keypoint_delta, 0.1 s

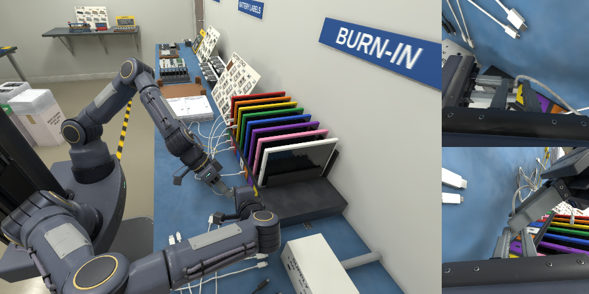R 55 538 411, -21 50 84, -12 -86 49, 15. L 29 537 415, 65 71 -27, -20 50 84, 23. Base. Camera 607, 1 64 77, 100 -1 0

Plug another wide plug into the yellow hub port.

R500500500499496502500504498 L502502500500500499500500499
